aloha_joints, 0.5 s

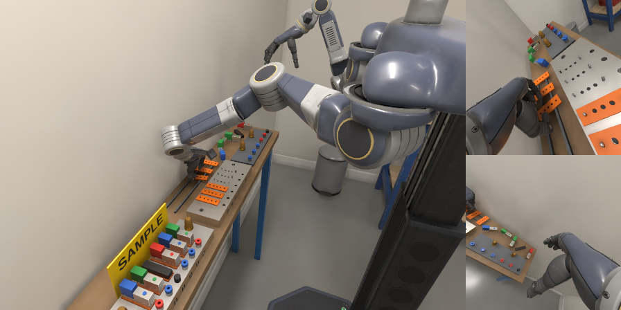R joints 78 70 -29 106 71 -116 3, 375 -434 324, 0 0 -100, 100 0 0, 96, tips 15 -12 123, 21 106 124, 4 106 125, -13 107 122, -28 104 102. L joints -40 85 123 58 -61 -72 -122, 552 -37 13, 7 -7 -100, -7 100 -7, 19, tips 17 -23 106, 17 -70 107, 7 -44 74, -10 -40 66, -22 -39 59. Torso joints 677. Base. Camera 156 661 581, 30 -80 -52, -93 -36 2
[-0.695, 1.481, 2.146, 1.006, -1.058, -1.251, -2.122, 0.19, 0.017, -0.023, 0.106, 0.017, -0.070, 0.107, 0.007, -0.044, 0.074, -0.010, -0.040, 0.066, -0.022, -0.039, 0.059, 1.365, 1.217, -0.499, 1.843, 1.247, -2.017, 0.060, 1.00, 0.015, -0.012, 0.123, 0.021, 0.106, 0.124, 0.004, 0.106, 0.125, -0.013, 0.107, 0.122, -0.028, 0.104, 0.102, 0.677, 0.000, 0.000, 0.000]

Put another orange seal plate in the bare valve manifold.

[-0.682, 1.428, 2.153, 0.954, -1.030, -1.220, -2.126, 0.19, 0.017, -0.023, 0.106, 0.017, -0.070, 0.108, 0.007, -0.044, 0.073, -0.010, -0.040, 0.066, -0.021, -0.039, 0.059, 1.365, 1.217, -0.498, 1.843, 1.248, -2.017, 0.059, 1.00, 0.015, -0.012, 0.123, 0.021, 0.106, 0.124, 0.004, 0.106, 0.125, -0.013, 0.107, 0.122, -0.028, 0.104, 0.102, 0.677, 0.000, 0.000, 0.000]
